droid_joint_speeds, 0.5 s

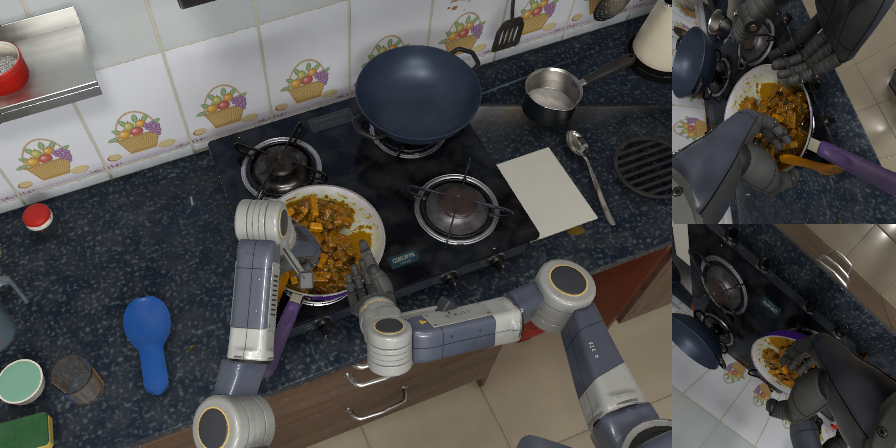R joints 4 84 -80 91 28 -102 -105, 587 -7 290, 100 -9 2, 0 -16 -99, 52, tips 15 13 124, 21 80 125, 4 80 125, -12 81 122, -27 82 109. L joints 13 86 -52 47 66 -97 -49, 633 128 238, 4 37 -93, -28 90 35, 35, tips 15 -22 124, 24 -71 125, 6 -72 125, -10 -40 66, -22 -39 59. Torso joints 597. Base. Camera 42 237 1351, 50 -17 -85, -36 -93 -2

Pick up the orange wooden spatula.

[0.00, 0.00, 0.00, 0.00, 0.00, 0.00, 0.00, 0.46, 0.000, 0.000, 0.000, 0.000, 0.000, 0.000, 0.000, 0.000, 0.000, 0.000, 0.000, 0.000, 0.000, 0.000, 0.000, 0.00, 0.00, 0.00, 0.00, 0.00, 0.00, 0.00, 0.80, 0.000, -0.013, 0.000, 0.000, 0.013, 0.000, 0.000, 0.013, 0.000, 0.000, 0.000, 0.000, 0.000, 0.000, 0.000, 0.000, 0.000, 0.000, 0.000]
